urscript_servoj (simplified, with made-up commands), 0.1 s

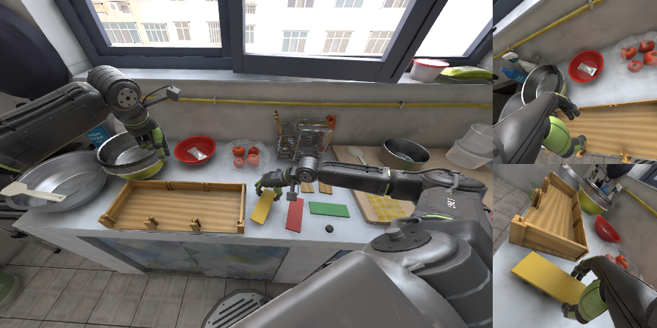R joints 26 73 -50 115 67 -39 -1, 408 -278 40, 1 1 -100, 78 63 2, 51, tips 16 14 124, 24 80 125, 7 80 125, -10 43 56, -22 42 51. L joints 96 19 -82 80 77 -90 60, 542 36 271, -30 -2 -95, -95 1 30, 37, tips 15 -21 124, 23 -72 125, 6 -73 125, -10 -40 66, -21 -39 60. Torso joints 420. Base. Head -25 45. Camera 97 -36 611, 64 -30 -71, -42 -91 0
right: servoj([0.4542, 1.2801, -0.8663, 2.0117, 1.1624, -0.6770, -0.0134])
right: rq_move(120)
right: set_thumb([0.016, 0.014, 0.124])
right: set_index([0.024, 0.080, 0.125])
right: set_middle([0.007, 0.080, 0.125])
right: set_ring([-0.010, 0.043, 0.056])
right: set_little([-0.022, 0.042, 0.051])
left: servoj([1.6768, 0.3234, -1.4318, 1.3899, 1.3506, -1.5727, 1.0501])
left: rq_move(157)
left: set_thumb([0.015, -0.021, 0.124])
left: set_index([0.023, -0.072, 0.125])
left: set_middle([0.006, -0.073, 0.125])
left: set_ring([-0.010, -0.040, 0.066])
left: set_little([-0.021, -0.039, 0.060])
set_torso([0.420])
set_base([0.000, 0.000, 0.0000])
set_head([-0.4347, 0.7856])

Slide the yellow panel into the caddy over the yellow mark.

right: servoj([0.4491, 1.3018, -0.8554, 2.0289, 1.1707, -0.6562, -0.0006])
right: rq_move(159)
right: set_thumb([0.016, 0.024, 0.123])
right: set_index([0.023, 0.075, 0.125])
right: set_middle([0.007, 0.075, 0.124])
right: set_ring([-0.010, 0.044, 0.056])
right: set_little([-0.021, 0.042, 0.051])
left: rq_move(156)
left: set_index([0.023, -0.073, 0.125])
left: set_ring([-0.010, -0.040, 0.067])
set_base([0.000, 0.000, 0.0004])
